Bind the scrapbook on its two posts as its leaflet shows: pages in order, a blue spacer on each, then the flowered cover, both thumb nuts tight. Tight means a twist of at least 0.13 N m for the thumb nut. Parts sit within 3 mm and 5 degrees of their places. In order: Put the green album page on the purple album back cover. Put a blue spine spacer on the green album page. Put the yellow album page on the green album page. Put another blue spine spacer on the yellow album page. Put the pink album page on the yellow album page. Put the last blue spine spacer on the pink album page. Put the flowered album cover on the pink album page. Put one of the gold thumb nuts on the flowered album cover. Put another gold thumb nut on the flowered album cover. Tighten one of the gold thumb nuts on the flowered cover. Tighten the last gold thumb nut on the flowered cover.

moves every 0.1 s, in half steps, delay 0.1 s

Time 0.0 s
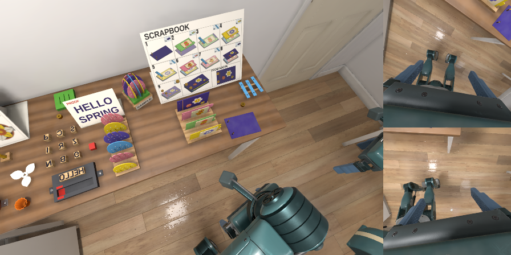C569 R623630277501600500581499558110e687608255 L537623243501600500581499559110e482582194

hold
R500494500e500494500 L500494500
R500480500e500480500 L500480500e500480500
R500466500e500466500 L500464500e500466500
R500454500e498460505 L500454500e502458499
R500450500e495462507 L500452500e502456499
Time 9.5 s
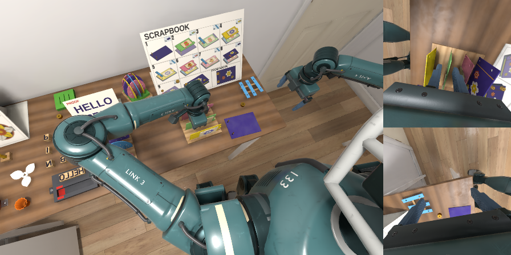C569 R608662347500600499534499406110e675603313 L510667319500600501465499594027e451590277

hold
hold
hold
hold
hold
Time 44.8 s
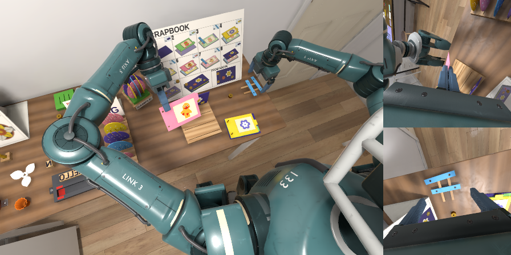C569 R582671373500600499535499406108e642607328 L487633317529579446462561569000e451585274

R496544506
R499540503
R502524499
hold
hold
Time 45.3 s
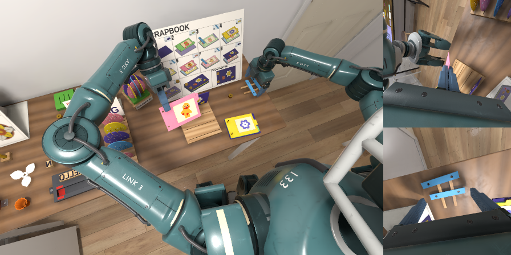C569 R582680374500600499535499406108e639612329 L487633317529579446462561569000e451585274

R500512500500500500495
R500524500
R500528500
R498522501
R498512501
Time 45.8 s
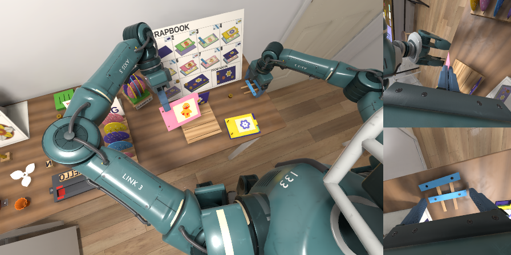C569 R582684374500600499535499406103e639614328 L487633317529579446462561569000e451585274

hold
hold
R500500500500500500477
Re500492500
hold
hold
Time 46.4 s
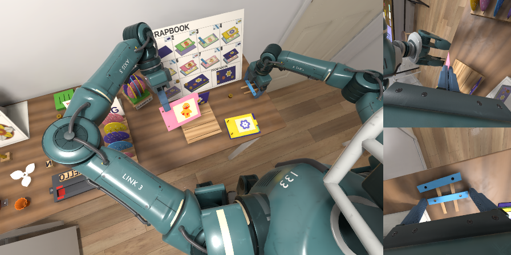C569 R582686374500600499535499406103e638614328 L487633317529579446462561569000e451585274

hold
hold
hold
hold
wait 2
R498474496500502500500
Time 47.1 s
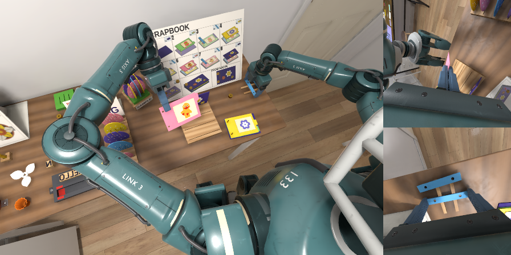C569 R582686374500600499535499406093e638614329 L487633317529579446462561569000e451585274

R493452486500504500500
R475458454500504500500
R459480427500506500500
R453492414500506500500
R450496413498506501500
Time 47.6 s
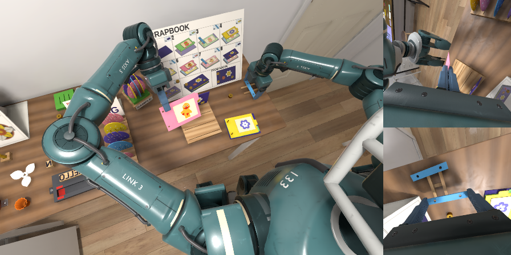C569 R576678365500600500531500405093e640609329 L487633317529579446462561569000e451585274

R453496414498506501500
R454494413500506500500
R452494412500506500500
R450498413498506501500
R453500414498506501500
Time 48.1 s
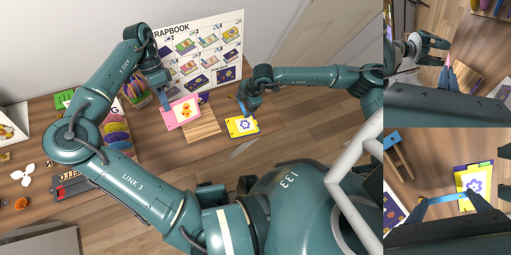C569 R563677341500600500526500403093e636608329 L487633317529579446462561569000e451585274

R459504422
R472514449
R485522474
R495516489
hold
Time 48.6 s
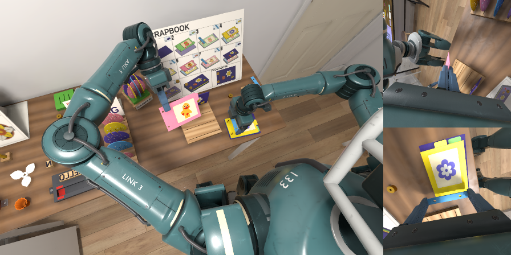C569 R554679324500600500523500403093e627610330 L487633317529579446462561569000e451585274

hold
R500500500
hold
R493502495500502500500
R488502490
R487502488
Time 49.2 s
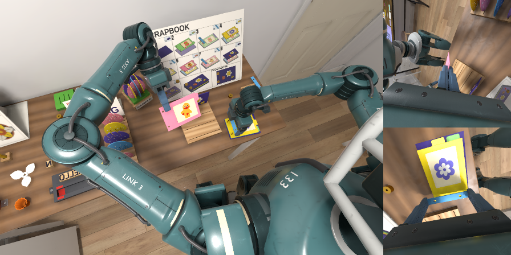C569 R553680323499600499522500403093e627611330 L487633317529579446462561569000e451585274

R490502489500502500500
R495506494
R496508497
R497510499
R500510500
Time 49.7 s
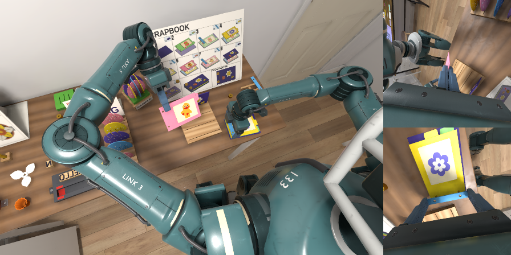C569 R551681321499600499521500402093e624612329 L487633317529579446462561569000e451585274

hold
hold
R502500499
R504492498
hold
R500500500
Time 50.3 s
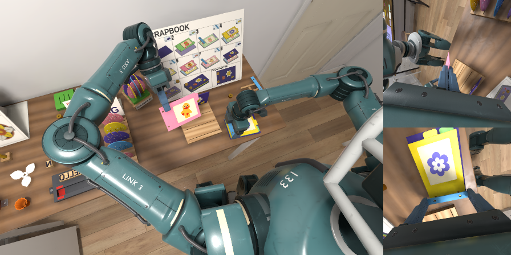C569 R551681321499600499521500402093e625612329 L487633317529579446462561569000e451585274

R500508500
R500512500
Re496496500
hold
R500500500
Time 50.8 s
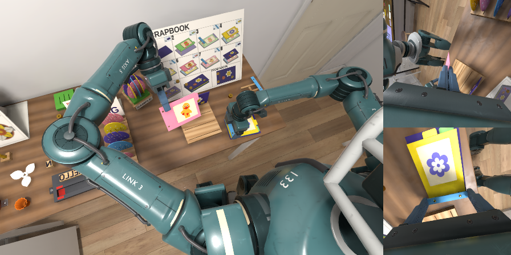C569 R551683321500600499521499402093e624612329 L487633317529579446462561569000e451585274

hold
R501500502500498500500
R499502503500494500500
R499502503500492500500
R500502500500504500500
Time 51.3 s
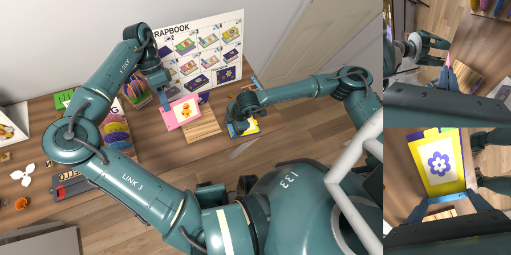C569 R551683321500600499524499403093e624612329 L487633317529579446462561569000e451585274

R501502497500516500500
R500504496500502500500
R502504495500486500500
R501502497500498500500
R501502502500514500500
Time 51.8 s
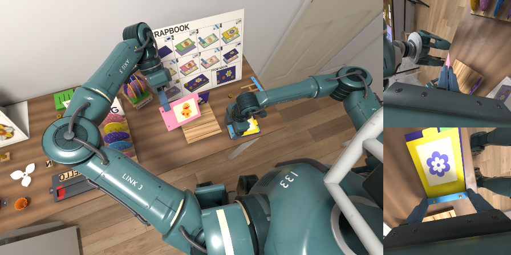C569 R551684320499600499524500403093e624612329 L487633317529579446462561569000e451585274

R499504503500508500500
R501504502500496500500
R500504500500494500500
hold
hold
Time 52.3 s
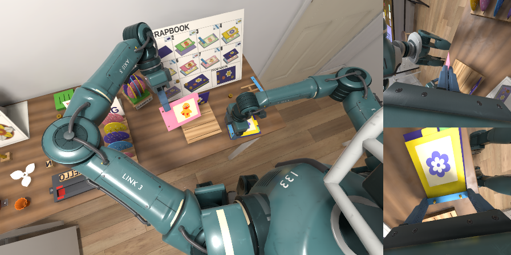C569 R551684321499600499521500402093e624613329 L487633317529579446462561569000e451585274

hold
R500504500
R500508500500500500514
R500506500500500500513
hold
hold
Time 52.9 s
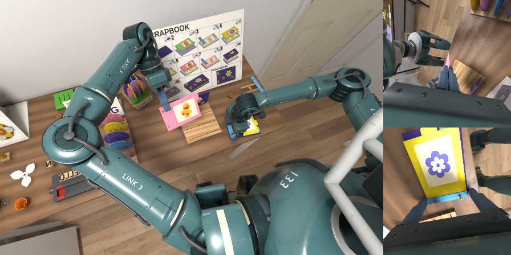C569 R551685321499600499521499402103e624613329 L487633317529579446462561569000e451585274

R498498501
R498486501
R498472501502500499504
R498458501507498501500
R496448500513494504500
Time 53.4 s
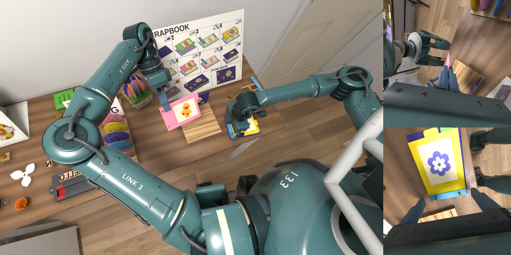C569 R551681321500600501521501402110e624612329 L487633317529579446462561569000e451585274

R494442501523492506500
R489438501530492507500
R486434498531490509500
R487436497531490509500
R488436499532490511500
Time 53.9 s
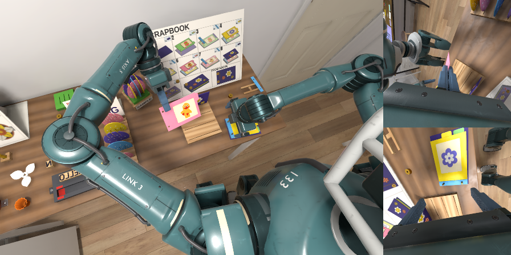C569 R548665321492596525528526408110e624600330 L487633317529579446462561569000e451585274

R487436500532490511500 L505500502
R487434502530490512500 L529500513
R485434501530490512500 L556500523
R487436500530490512500 L579500532
R487436500531490513500 L589502536e545490549
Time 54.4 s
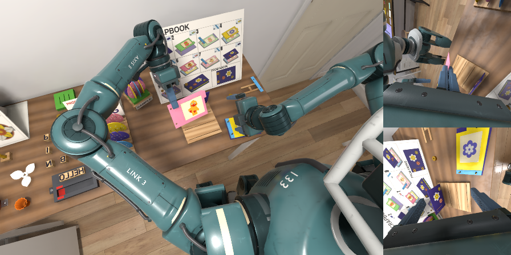C569 R545648321479585549532553421110e622588328 L494633319529579446462561569000e453585278

R485438501530490516500 L593506534e550490551
R483446502530490514500 L593506534
R476472510523492511500 L582502530
R471496519517494507500 L566500525
R472508521509498504500 L538498514
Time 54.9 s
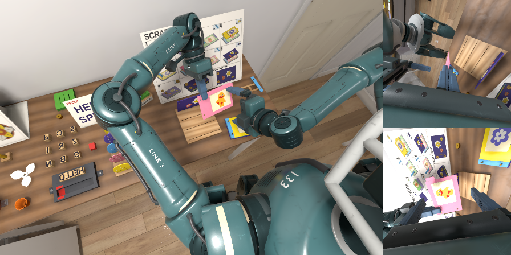C569 R539634322464564568530577443110e620581326 L520634329529579446462561569000e467584292

R477512516
R485506510 L500500500
hold
hold
hold
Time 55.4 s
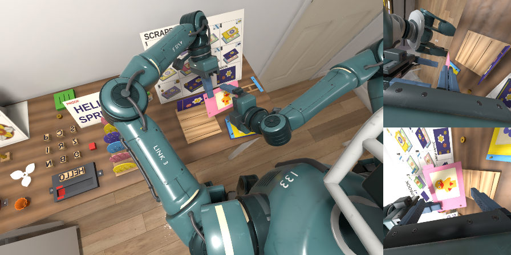C569 R535636325463562569529578445110e617582326 L523634330529579446462561569000e470584294

R496512511
R494522523e504508503
R494524528498500501500e506510504
R494520528
R495514516
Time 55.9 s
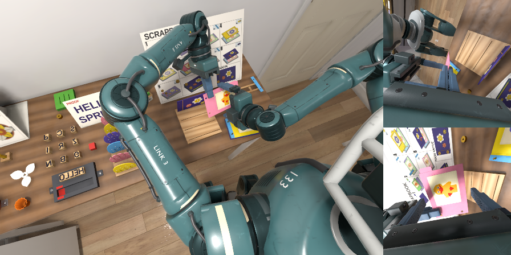C569 R534640330463562569529578445110e618584326 L523634330529579446462561569000e470584294

R498504505501500502500
hold
R502500499500500500470
hold
hold
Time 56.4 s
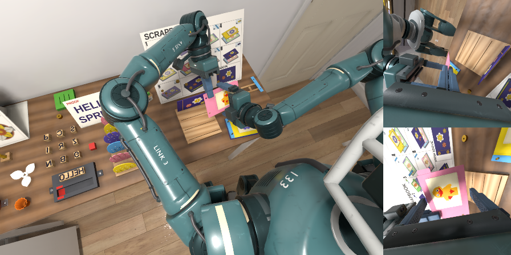C569 R534641331462562569528579445100e618585327 L523634330529579446462561569000e470584294

hold
hold
hold
L500498500500500500526
hold
hold
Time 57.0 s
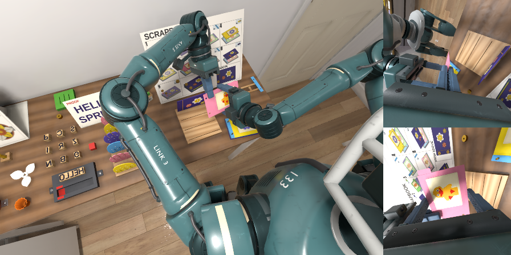C569 R534641331462562569528578445093e618585327 L523634330529579446462561569008e470584294

hold
hold
hold
R503500501497500499500 L498500501503500501500
R519508497489504496500 L495490507506500504500
R538518492480506492500 L488482517513502507500
